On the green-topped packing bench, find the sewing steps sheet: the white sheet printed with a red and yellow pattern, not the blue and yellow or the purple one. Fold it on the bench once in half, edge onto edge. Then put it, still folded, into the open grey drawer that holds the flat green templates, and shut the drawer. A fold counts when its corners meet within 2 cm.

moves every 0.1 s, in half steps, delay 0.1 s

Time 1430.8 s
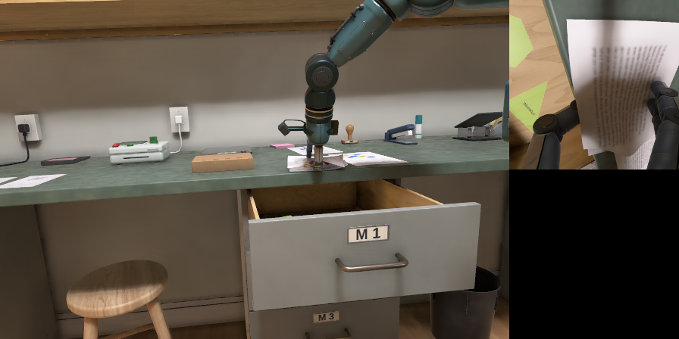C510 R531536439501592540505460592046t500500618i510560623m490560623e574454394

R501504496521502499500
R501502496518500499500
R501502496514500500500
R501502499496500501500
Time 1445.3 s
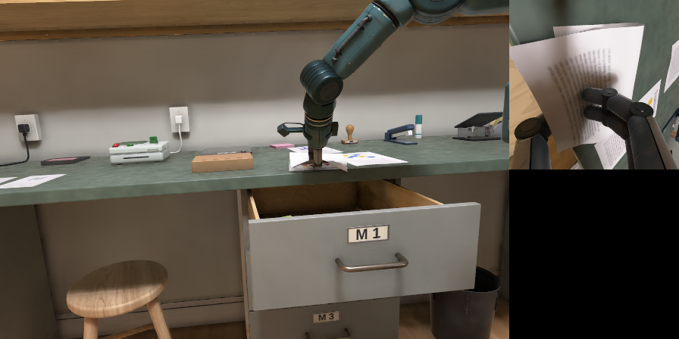C510 R532533445506578562507438578000t500482621i510496614m490496614e573457391

hold
hold
R503504500492500500500
R504504501484500501500
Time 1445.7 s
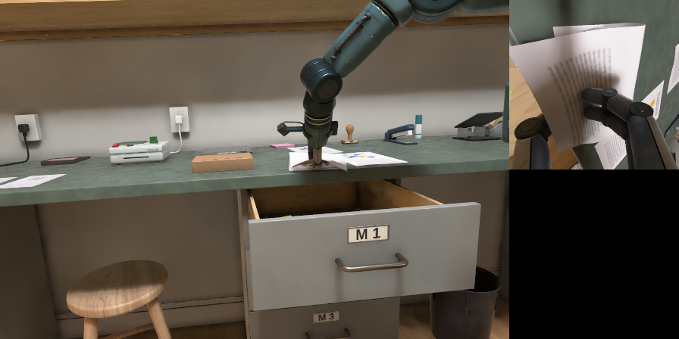C510 R532533445505580559507440580000t500482621i510496614m490496614e573457392

R504504504483500500500
R503504503483500500500
R501506501487500501500
R501504501490500501500
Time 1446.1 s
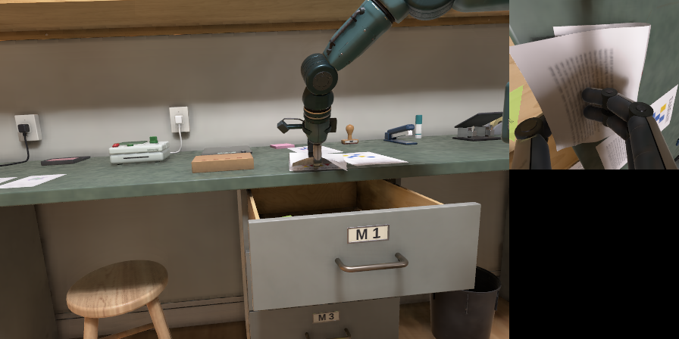C510 R532533445505587549507450587000t500482621i510496614m490496614e573455395

R503504500
hold
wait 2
Ri500508506m500507506
Rm500508506
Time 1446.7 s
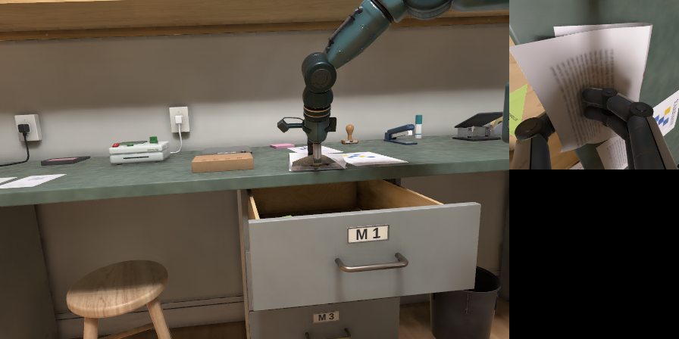C510 R532533446504588547508453588000t500482621i510496615m490496614e573455395

Ri500508506m500508506
Rm500505504
Ri500502502
hold
